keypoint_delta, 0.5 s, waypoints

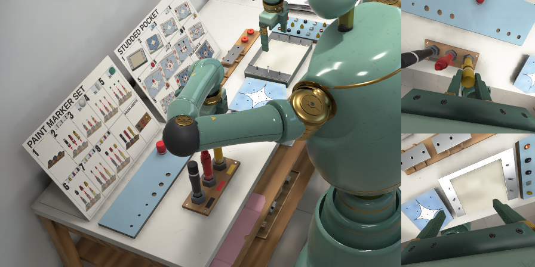R 112 1236 1710, 0 100 0, 58 0 81, 110. L -98 1215 1264, 0 100 0, 44 0 90, 28. Base. Camera 1379, -8 69 72, 99 11 0

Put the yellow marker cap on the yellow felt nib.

L501505500487499475511499525 B500500500
